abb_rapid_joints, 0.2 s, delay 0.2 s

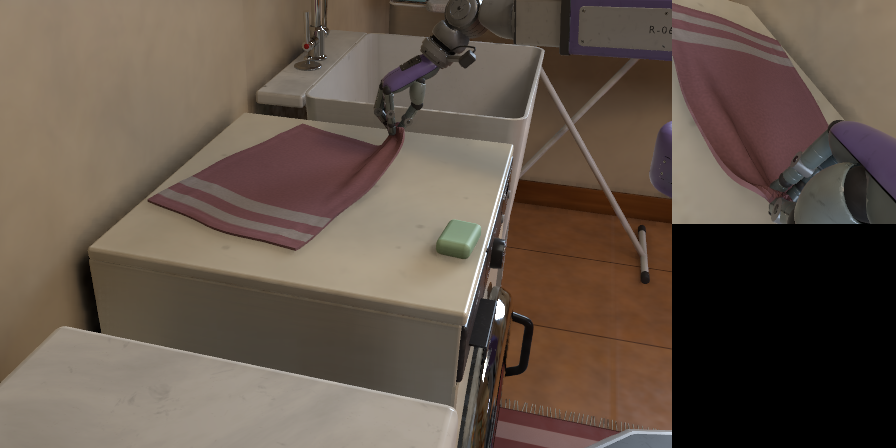R joints -26 84 62 28 -56 -50, 565 351 912, 0 1 -100, 41 91 1, 0, tips 15 47 121, 21 63 123, 4 63 122, -13 58 120, -27 60 108. Torso joints 667. Camera -562 1082 1448, 77 -41 -48, -47 -88 0
MoveAbsJ [-26.4,83.6,62.3,28.2,-56.4,-49.5], vmax, fine, tool0;
g_MoveTo 0.4;
Set_thumb [14.6,47.2,120.8];
Set_index [21.0,62.6,122.8];
Set_middle [4.4,62.7,121.8];
Set_ring [-13.0,58.3,119.6];
Set_little [-27.3,59.9,107.8];
Set_torso [666.6];

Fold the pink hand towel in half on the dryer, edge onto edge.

MoveAbsJ [-28.1,90.4,95.9,15.3,-56.8,-26.5], vmax, fine, tool0;
g_MoveTo 0.0;
Set_thumb [20.9,79.3,98.3];
Set_index [19.9,40.9,115.8];
Set_middle [4.8,53.8,118.3];
Set_ring [-13.0,58.4,119.6];
Set_little [-27.3,59.7,107.9];
